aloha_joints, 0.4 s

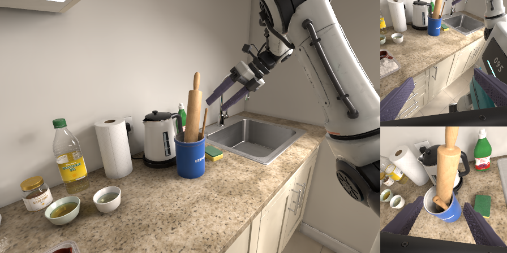R joints 153 14 80 102 78 80 -69, 258 -670 289, 68 -24 -69, -65 -63 -42, 85. L joints 67 47 -20 120 -55 88 3, 314 86 315, -8 -84 -53, -96 -8 26, 128. Torso joints 364. Camera 338 19 464, 3 -93 -35, -100 -2 -4
[1.162, 0.819, -0.342, 2.099, -0.952, 1.534, 0.057, 1.00, 2.667, 0.240, 1.388, 1.786, 1.359, 1.389, -1.203, 0.66, 0.364]

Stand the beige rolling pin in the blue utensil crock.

[1.157, 0.821, -0.340, 2.101, -0.953, 1.533, 0.054, 1.00, 2.642, 0.301, 1.370, 1.850, 1.414, 1.430, -1.396, 0.66, 0.366]
